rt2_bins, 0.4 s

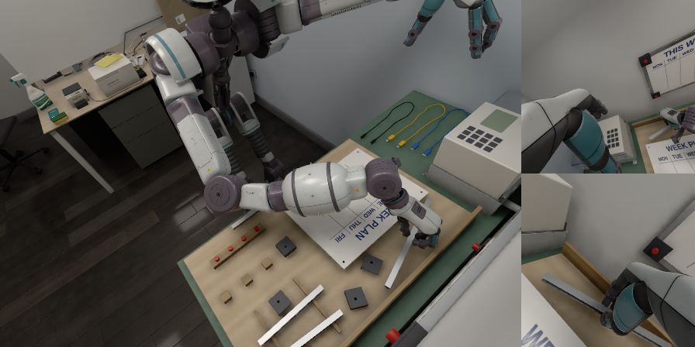R 893 58 72, 0 1 -100, 97 26 0, 10, tips 21 41 153, 30 72 155, 6 73 154. L 721 244 519, 0 0 -100, -97 -26 0, 119, tips 22 14 152, 30 -130 154, 6 -130 154. Base. Camera 1022 -424 891, -59 27 -76, 59 79 -18

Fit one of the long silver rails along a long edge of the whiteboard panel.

0 128 128 123 128 129 130 255 128 128 128 128 128 128 128 128 128 128 128 128 128 128 128 0 128 128 128 128 128 128 128 128 128 128 128 128
